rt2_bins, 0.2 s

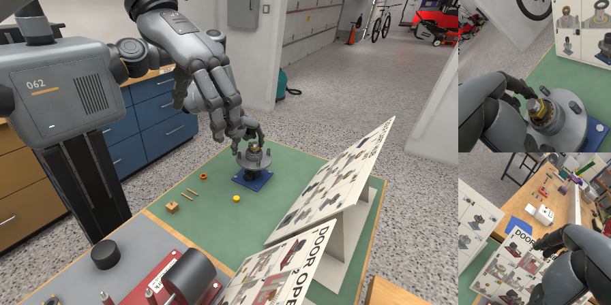R 611 22 404, 0 0 -100, 100 0 0, 96, tips 17 -13 122, 29 106 123, 6 107 125, -18 107 121. L 490 324 135, 1 2 -100, -31 -95 -2, 53, tips 16 -1 123, 28 -96 125, 6 -44 75, -13 -40 66. Camera 843 -201 554, -52 64 -57, 78 63 0

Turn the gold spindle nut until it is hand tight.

0 128 128 128 128 128 128 0 128 128 128 128 128 128 128 128 128 128 128 128 135 121 128 128 128 128 118 128 128 128 128 131 128 128 128 128 128 128 128
